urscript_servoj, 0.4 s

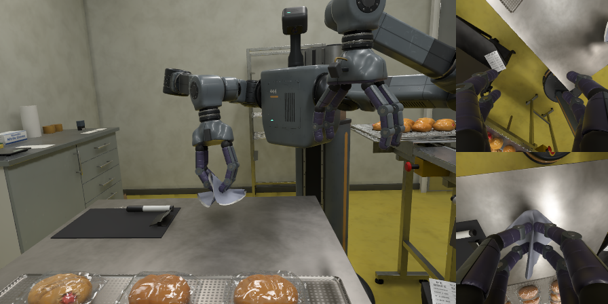R joints 102 17 -97 101 99 -72 -46, 574 155 927, 5 21 -98, -64 76 13, 0, tips 22 -7 177, 22 11 177, -22 10 177, -22 -9 178. L joints -57 84 86 124 104 -115 121, 445 473 1071, 0 0 -100, 0 -100 0, 129, tips 22 74 176, 22 -74 176, -22 -74 176, -22 74 176. Torso joints 542. Camera 1078 826 1192, -61 -76 -20, -77 63 -5
servoj([1.7732, 0.2979, -1.6895, 1.7636, 1.7284, -1.2637, -0.8084]) # right
rq_move(255) # right
set_thumb([0.022, -0.007, 0.177]) # right
set_index([0.022, 0.011, 0.177]) # right
set_middle([-0.022, 0.010, 0.177]) # right
set_ring([-0.022, -0.009, 0.178]) # right
servoj([-1.0017, 1.4729, 1.5020, 2.1604, 1.8195, -2.0103, 2.1198]) # left
rq_move(38) # left
set_thumb([0.022, 0.074, 0.176]) # left
set_index([0.022, -0.074, 0.176]) # left
set_middle([-0.022, -0.074, 0.176]) # left
set_ring([-0.022, 0.074, 0.176]) # left
set_torso([0.542])

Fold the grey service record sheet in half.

servoj([1.7124, 0.5426, -1.6881, 2.0409, 1.5817, -0.9411, -0.3544]) # right
rq_move(254) # right
set_thumb([0.022, 0.004, 0.172]) # right
set_index([0.022, -0.005, 0.170]) # right
set_middle([-0.022, -0.007, 0.170]) # right
set_ring([-0.022, 0.008, 0.170]) # right
servoj([-0.9997, 1.4794, 1.4983, 2.1651, 1.8236, -2.0065, 2.1007]) # left
rq_move(83) # left
set_thumb([0.022, 0.063, 0.176]) # left
set_index([0.022, -0.055, 0.176]) # left
set_middle([-0.022, -0.055, 0.176]) # left
set_ring([-0.022, 0.055, 0.176]) # left
